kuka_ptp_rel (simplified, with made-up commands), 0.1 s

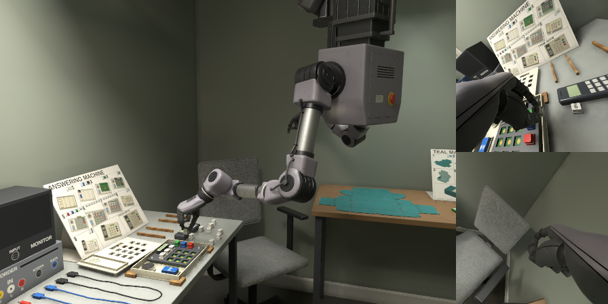R joints 34 28 98 28 -94 4, 592 -425 369, 0 0 -100, 100 0 0, 0, tips 33 78 94, 26 110 121, 5 40 64, -11 37 59, -27 36 54. L joints -11 20 94 -18 -57 65, 416 475 78, 10 6 -99, -65 -76 -11, 2, tips 14 -34 125, 21 -59 126, 5 -44 66, -12 -41 59, -27 -38 54. Torso joints 730. Base. Camera -631 1177 543, 75 -65 -14, -66 -75 -1

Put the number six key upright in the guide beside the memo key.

L: PTP_REL {A1 -3.02, A2 3.37, A3 -0.15, A4 1.04, A5 2.93, A6 3.11}
L: GRIP(0.0)
